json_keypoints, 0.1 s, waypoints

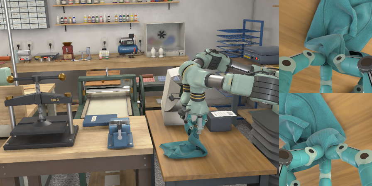R 541 -18 110, -3 9 -100, -86 -50 -2, 2, tips 0 -11 143, 7 4 142, -7 4 142. L 537 71 109, -3 -11 -99, 87 -50 2, 2, tips 0 10 143, 8 -4 142, -7 -3 142. Base. Camera 848 1256 622, -6 -96 -27, -100 7 -3
{"right": {"points": [544.6, -29.0, 229.6, 550.4, -12.4, 110.4, 531.5, -23.3, 110.0], "thumb": [0.0, -10.9, 143.1], "index": [7.0, 3.8, 141.6], "middle": [-6.9, 3.5, 141.9]}, "left": {"points": [540.8, 83.8, 228.6, 546.4, 65.6, 109.6, 527.4, 76.5, 109.0], "thumb": [0.0, 10.0, 143.1], "index": [8.0, -4.2, 142.4], "middle": [-7.3, -3.1, 142.0]}, "base": [0.0, 0.0, 0.000]}

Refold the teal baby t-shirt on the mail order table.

{"right": {"points": [583.4, -27.1, 214.0, 593.1, -7.7, 95.1, 568.2, -22.2, 94.1], "thumb": [0.0, 6.3, 132.6], "index": [-13.0, -7.8, 127.1], "middle": [13.9, -8.1, 126.5]}, "left": {"points": [578.7, 86.7, 213.2, 589.8, 67.3, 94.4, 563.5, 82.2, 93.3], "thumb": [0.0, -7.1, 132.6], "index": [-14.6, 8.6, 125.1], "middle": [13.4, 7.6, 126.5]}, "base": [0.1, 0.7, 0.000]}
